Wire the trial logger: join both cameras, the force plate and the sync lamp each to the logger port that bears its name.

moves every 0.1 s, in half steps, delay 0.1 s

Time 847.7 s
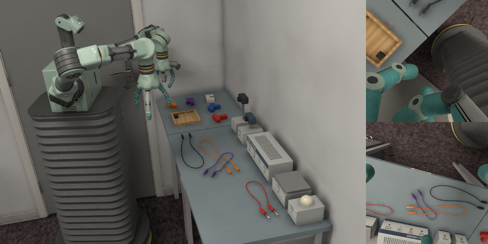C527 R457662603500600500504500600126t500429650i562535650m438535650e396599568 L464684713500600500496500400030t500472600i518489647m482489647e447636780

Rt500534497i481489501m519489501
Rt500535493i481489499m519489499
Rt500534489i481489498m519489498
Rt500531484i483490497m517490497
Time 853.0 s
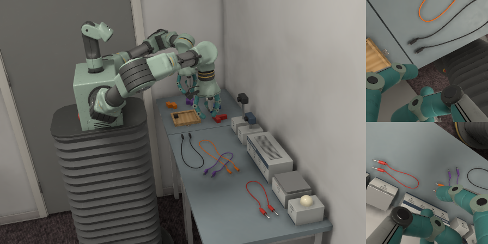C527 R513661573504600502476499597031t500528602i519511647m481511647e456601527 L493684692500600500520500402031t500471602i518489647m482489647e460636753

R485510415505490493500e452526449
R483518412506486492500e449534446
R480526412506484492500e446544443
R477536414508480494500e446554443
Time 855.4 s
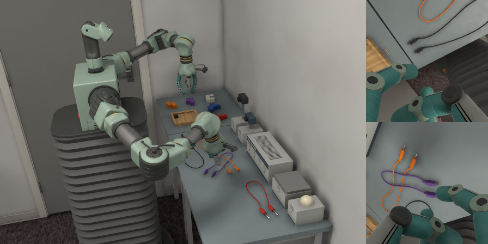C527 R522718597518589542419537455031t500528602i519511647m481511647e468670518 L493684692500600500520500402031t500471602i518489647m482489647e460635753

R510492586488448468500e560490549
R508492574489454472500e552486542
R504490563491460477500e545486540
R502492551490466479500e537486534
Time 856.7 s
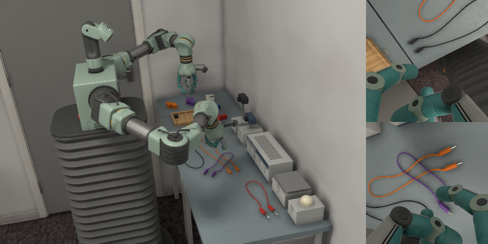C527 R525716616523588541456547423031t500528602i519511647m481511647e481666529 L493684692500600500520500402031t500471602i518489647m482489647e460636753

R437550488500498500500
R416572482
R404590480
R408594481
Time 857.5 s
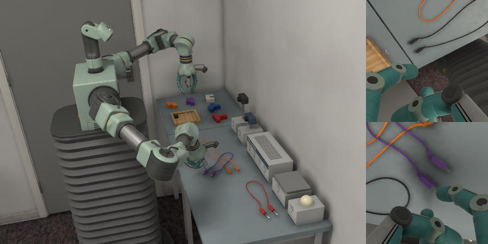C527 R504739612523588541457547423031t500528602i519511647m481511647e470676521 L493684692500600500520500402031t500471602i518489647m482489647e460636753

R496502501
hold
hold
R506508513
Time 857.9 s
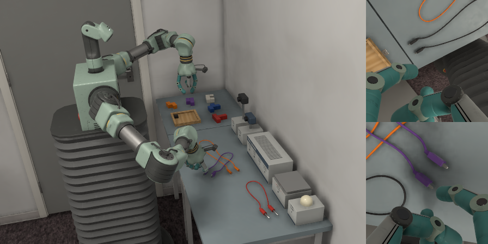C527 R503741612523588541457547423031t500528603i519511647m481511647e470677521 L493684692500600500520500402031t500471602i518489647m482489647e460636753

R515520527500502500500
R524536540
R524542543
R517540533500502500500
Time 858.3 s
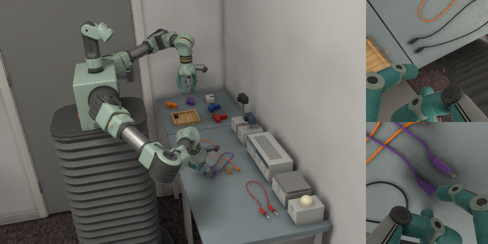C527 R507746617523588541456547423031t500528602i519511647m481511647e474682527 L493684692500600500520500402031t500471602i518489647m482489647e460636753

R507530518
R500516506
hold
R497500500
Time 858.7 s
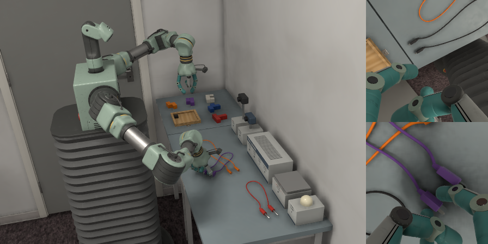C527 R508750619523588541456547424031t500528602i518511647m481511647e475685529 L493684692500600500520500402031t500471602i518489647m482489647e460636753

hold
hold
R498498501
hold
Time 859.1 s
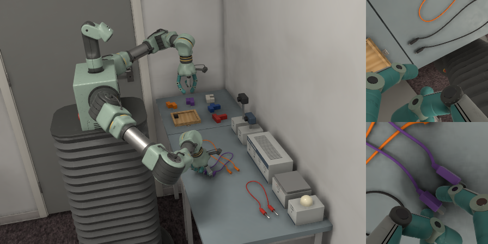C527 R508750619523588541456547424031t500528603i518511647m481511647e474685529 L493684692500600500520500402031t500471602i518489647m482489647e460636753

hold
hold
Ri495497501m505497501
hold
Ri495497500m505497500
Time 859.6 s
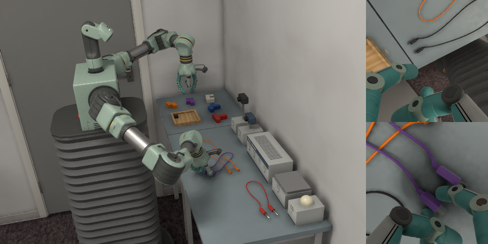C527 R508750619523588541456547424030t500528602i518510647m482510647e474685529 L493684692500600500520500402031t500471602i518489647m482489647e460636753

Ri493496498m507496498
Ri492496498m508496498
Ri493496498m507496498
Ri492496497m508496497
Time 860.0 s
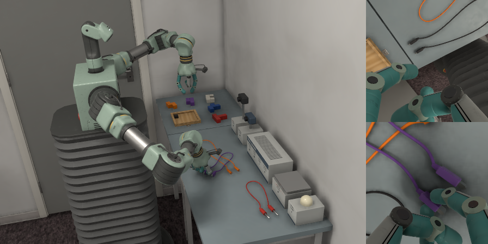C527 R508750619523588541456547424020t500528603i511506647m489506647e475685529 L493684692500600500520500402031t500471602i518489647m482489647e460636753

Ri491497496m509496496
Rm509498497
Rt500500498i492499497m508499497
Rt500499498
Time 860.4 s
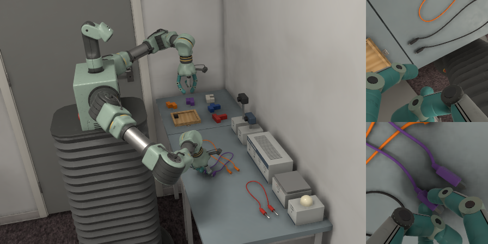C527 R508750619523588541456547424017t500528603i510504647m490504647e475685529 L493684692500600500520500402031t500471602i518489647m482489647e460636753

hold
hold
R498482501502498499500 L503506495495492504500
R498464504502494499500e510476499 L511518488489480509500
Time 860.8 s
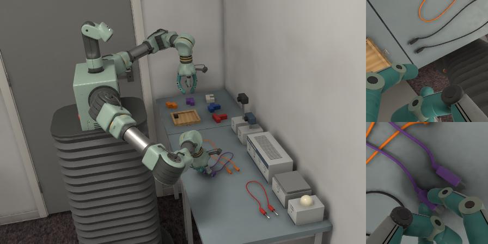C527 R508750619523588541456547424017t500527601i510504647m490504647e474685529 L493685692499600500521500402031t500471602i518489647m482489647e460636753

R502442512500482500500 L522536476479462518500
R505428522500468500500 L531554466470448526500
R513424534499450498500 L539568459459438529500
R515432542498438494500 L543576455452432530500
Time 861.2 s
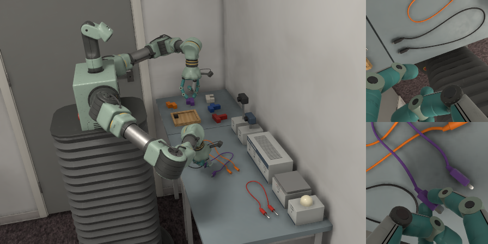C527 R508741621518588544466547419017t500527601i510504647m490504647e477680529 L497691687490599486543492410031t500471602i518489647m482489647e463643752

R513448546497432484500 L543580455447430530500
R510464546498432476500 L542582454444430527500
R508480546501432467500 L539584453440432522500
R509490542503434463500 L538584449438436516500
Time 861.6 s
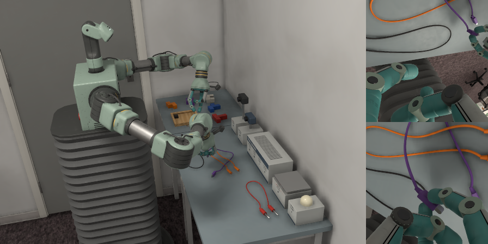C527 R511733629509588547504547412017t500527601i510504647m490504647e483673534 L505705678486586452577479440031t500471602i518489647m482489647e462666752

R509496542507434459500 L534586445442442512500
R511498541510436460500 L530582440451452507500e450642466
R510498539514436461500 L523566444466468503500
R511498538519436463500 L514546451480482498500
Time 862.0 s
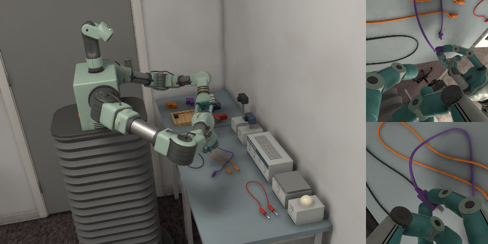C527 R513732637509583554547545424017t500527601i510504647m490504647e486673538 L511719667500566424593472476031t500471602i518489647m482489647e454692750

R513494536524438464500 L507524471
R513490536528438465500
R511486535532440467500
R512484532532444470500
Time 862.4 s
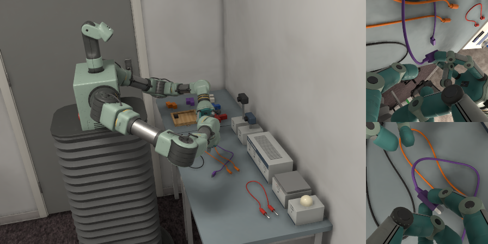C527 R515731643502574568579540454017t500527601i510504647m490504647e487675539 L513724662505561421594470483031t500471602i518489647m482489647e451701746

R509486526527456477500
R507488520520468483500
R502492512511482491500
hold
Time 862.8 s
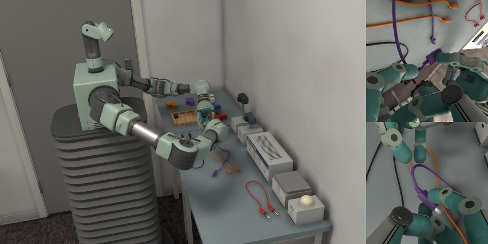C527 R517729648493563577592534481017t500527601i510504647m490504647e487679542 L513724662505561421594470482031t500471602i518489647m482489647e451701746

R498496501
hold
hold
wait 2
L499506490499500498500
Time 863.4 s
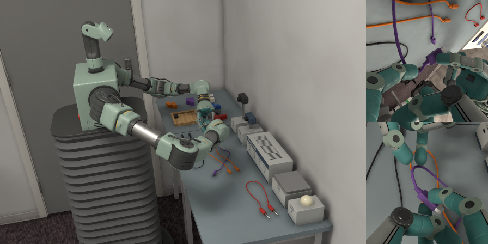C527 R517729648492562578593533484017t500527601i510504647m490504647e487680542 L513724662505561421594470482031t500471602i518489647m482489647e451701746

L500514479496500495500
L500526466495500494500
L502530459495500494500
L500528463
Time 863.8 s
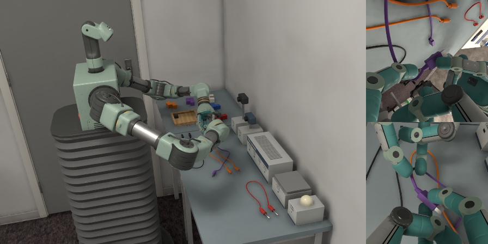C527 R517729648492562578593533484017t500527601i510504647m490504647e487680542 L513727658506559420593467483031t500471602i518489647m482489647e451703744

L499520474
L498508486499500498500
hold
L497498500
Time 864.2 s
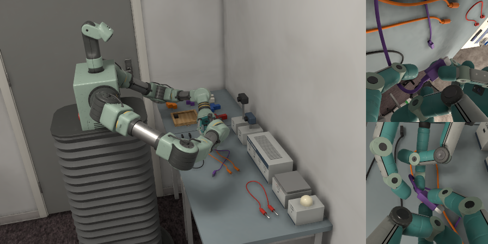C527 R517729648492562578593533484017t500527601i510504647m490504647e487680542 L514730654507558419592466483031t500471602i518489647m482489647e451706740

hold
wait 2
Li488507497m512507497
Li487507496m513507496
Li487507495m513507495
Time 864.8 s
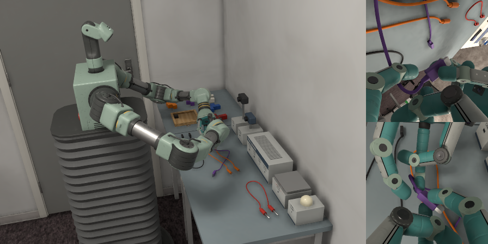C527 R517729648492562578593533484017t500527601i510504647m490504647e487680542 L514730654507558419592466483028t500471602i516491647m484491647e451706740

Li488507494m512507494
Li486507493m513507493
Lm513506493
Lt500501499i487504493m512504494
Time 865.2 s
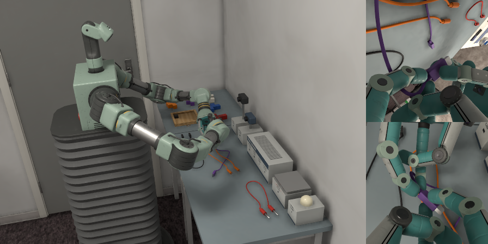C527 R517729648492562578593533483017t500527601i510504647m490504647e487680542 L514730654507558419592466483015t500471602i509498644m492497644e451706740

Lt500501498i487503493
hold
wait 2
Rt500500498i505503500m495503500
hold
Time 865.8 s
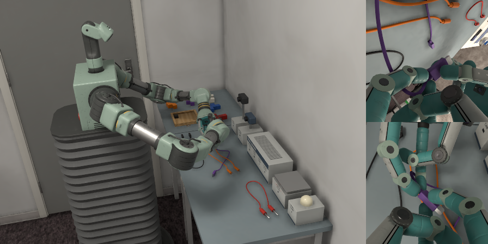C527 R517729648492562578593533483018t500527600i511505647m489504647e487680542 L514730654507558419592466483014t500472600i509498644m492498644e451706740

Rt500501500
Ri505502499m495503499
Rt500501502i505503500m495503500
Rt500501502i503502500m497502500
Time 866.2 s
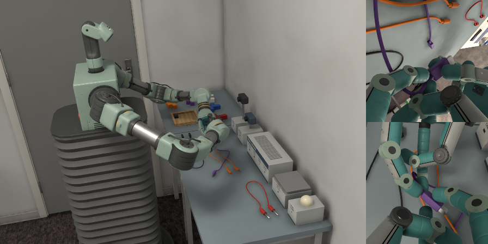C527 R517729648492562578593533484026t500528600i516508647m484507646e487680542 L514730654507558419592466483013t500472600i509499644m492499644e451706740

Rt500500502
Ri500501500m500501500
hold
Ri500501500m500501500
Rm500501500
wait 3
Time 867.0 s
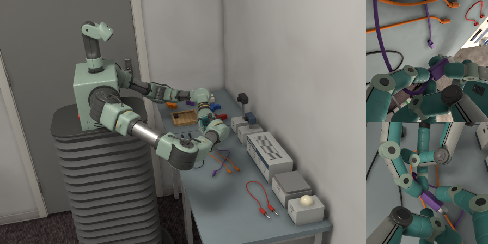C527 R517729648492562578593533484030t500528602i518510647m482510647e487680542 L514730654507558419592466483013t500472600i509499644m492499644e451706740

R498486486 L500490506506496498500
R498474470497504503500 L500478513513490494500
R500462445490516506500 L505460525525480489500
R500460426480532514500 L509446535535472486500
R501468418471550525500 L514432544544466484500
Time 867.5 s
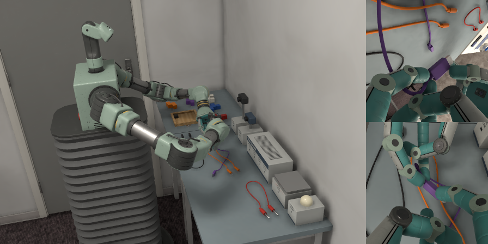C527 R518725642494565576591534478030t500528602i518510647m482510647e484675536 L515727657515565426592463487013t500472600i509499644m492499644e452702744

R504478418465566535500 L516428547548462483500
R506486421463574542500 L525424545548460485500
R510490423465578548500 L534424542546460490500
R512490422472578550500 L544424539542460493500
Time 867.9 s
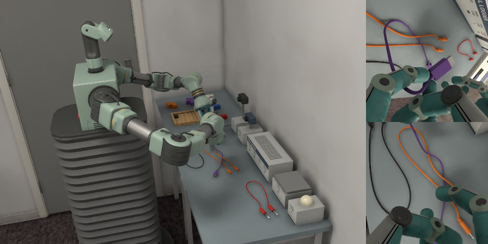C527 R518722629504577564572542445030t500528602i518510647m482510647e482667531 L518717664533579448591458495013t500472600i509499644m492499644e456691748

R511492420479578552500e489466481 L551426538537462494500
R510492416486578549500 L554426536536462496500
R507494418491576545500 L555426534536462499500e553380457
R507494431496564535500 L557426533535462501500e548362451
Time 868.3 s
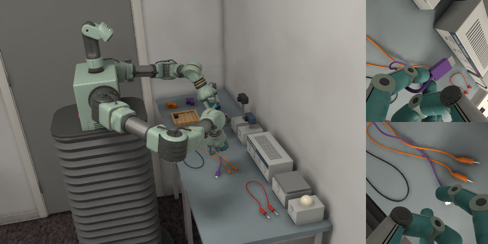C527 R521722613506587549518547414030t500528602i518510647m482510647e478661525 L529704672546586480589454507013t500472600i509499644m492499644e469668742

R504494449499548524500e487492488 L557426533533462501500e540354445
R501496473500528513500e488504489 L549426532525466502500e527368448
R499498490 L540424529518470503500
L531422527510474502500
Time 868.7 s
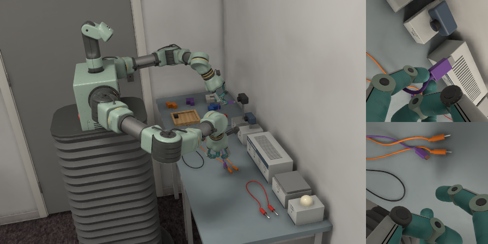C527 R522721604506588547489547413030t500528602i518510647m482510647e475660522 L537693678547588503587453516013t500472600i509499644m492499644e474649736

L522424523504478502500
L518428521502480499500
L516432518502482499500
L512444514502486499500
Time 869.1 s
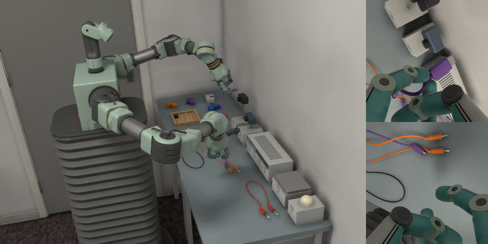C527 R522721604506588547487547413030t500528602i518510647m482510647e475660522 L543679682544588514584453527013t500472600i509499644m492499644e474635729

L508458509500490500500
L502476506
hold
hold
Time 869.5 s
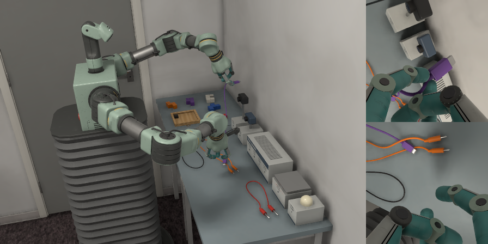C527 R522722604506588547487547413030t500528602i518510647m482510647e475660522 L545673684543588517582453532013t500472600i509499644m492499644e474631727

hold
hold
hold
hold
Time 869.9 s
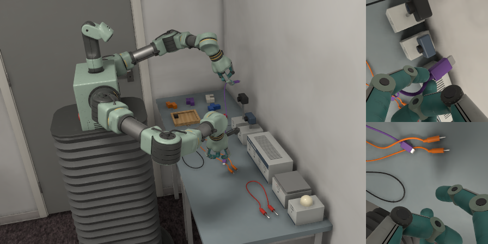C527 R522722604506588547487547413030t500528602i518510647m482510647e475660522 L545673684543588517582453532013t500472600i509499644m492499644e474631728

hold
L497488505
L498478510
L497460515
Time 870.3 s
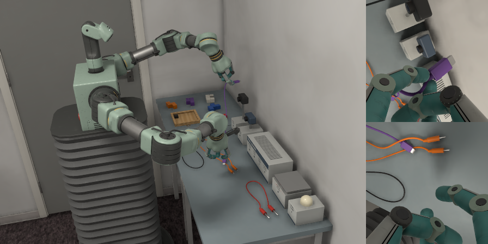C527 R522722604506588547487547413030t500528602i518510647m482510647e475660522 L545672684543588517582453532013t500472600i509499644m492499644e474631728

L496448520
L495440522
L495440522
L497448518
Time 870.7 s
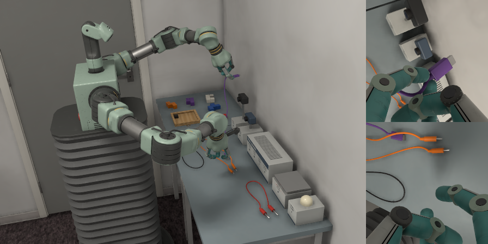C527 R522722604506588547487547413030t500528602i518510647m482510647e475660522 L545665687544588517582453532013t500472600i509499644m492499644e473626728

L497460515
L498476510500498500500
hold
hold
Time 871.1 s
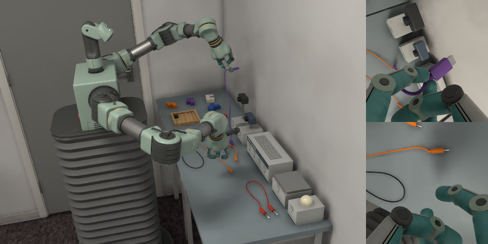C527 R522722604506588547487547413030t500528602i518510647m482510647e475660522 L545658689543588517582453532013t500472600i509499644m492499644e471622728

hold
hold
hold
hold
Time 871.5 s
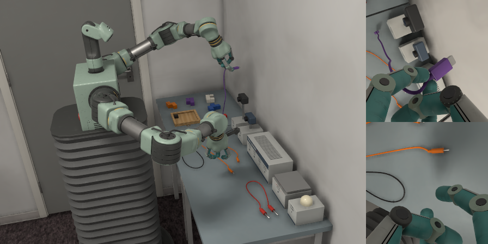C527 R522722604506588547487547413030t500528602i518510647m482510647e475660522 L545658689543588517582453533013t500472600i509499644m492499644e471622728

hold
hold
hold
hold
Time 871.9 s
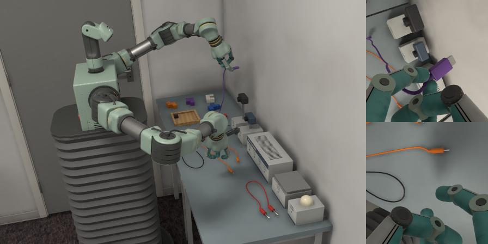C527 R522722604506588547487547413030t500528602i518510647m482510647e475660522 L545658689543588518582453533013t500472600i509499644m492499644e471622728

hold
hold
hold
hold
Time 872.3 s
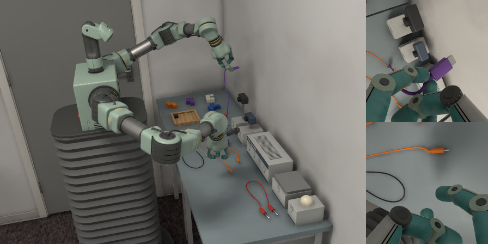C527 R522722604506588547487547413030t500528602i518510647m482510647e475660522 L545658689543588517582453533013t500472600i509499644m492500644e471622728

hold
hold
hold
hold
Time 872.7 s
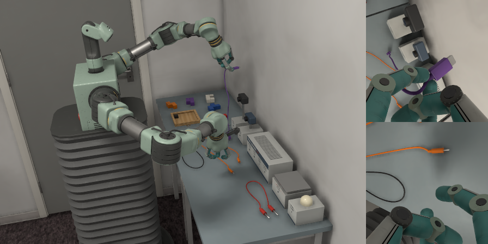C527 R522722604506588547487547413030t500528602i518510647m482510647e475660522 L545658689543588517582453533013t500472600i509499644m492500644e471622728

hold
hold
hold
hold
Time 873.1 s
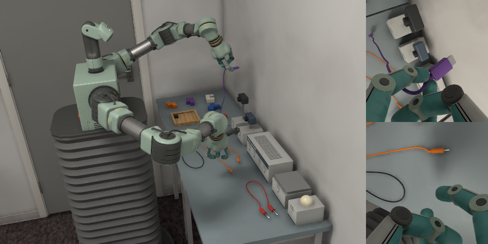C527 R522722604506588547487547413030t500528602i518510647m482510647e475660522 L545658689543588517582453533013t500472600i509499644m492500644e471622728

hold
hold
hold
hold
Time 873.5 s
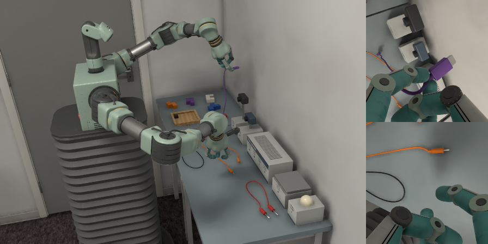C527 R522722604506588547487547413030t500528602i518510647m482510647e475660522 L545658689543588517582453533013t500472600i509499644m492500644e471622728

hold
hold
hold
hold
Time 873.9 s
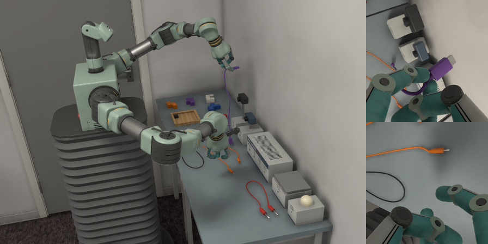C527 R522722604506588547487547413030t500528602i518510647m482510647e475660522 L545658689543588517582453533013t500472600i509499644m492500644e471622728

hold
hold
hold
hold
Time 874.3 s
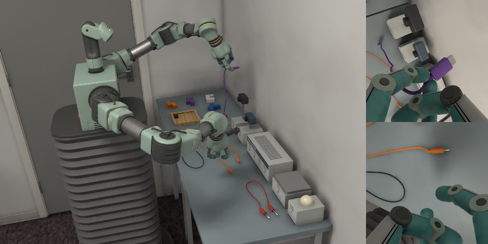C527 R522722604506588547487547413030t500528602i518510647m482510647e475660522 L545658689543588517582453533013t500472600i509499644m492500644e471622728

hold
hold
hold
hold
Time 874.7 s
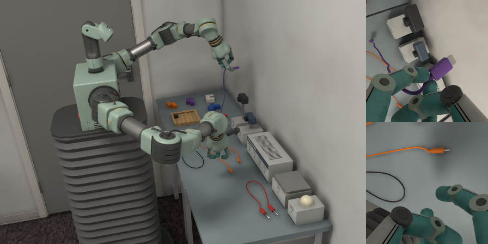C527 R522722604506588547487547413030t500528602i518510647m482510647e475660522 L545658689543588517582453533013t500472600i509499644m492500644e471622728

hold
hold
hold
hold
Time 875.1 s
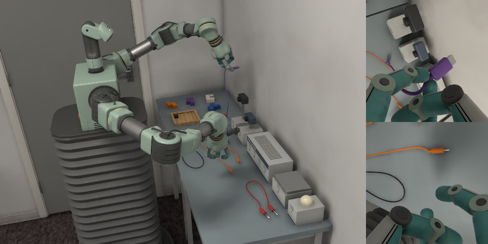C527 R522722604506588547487547413030t500528602i518510647m482510647e475660522 L545658689543588517582453533013t500472600i509499644m492500644e471622728

hold
hold
hold
hold
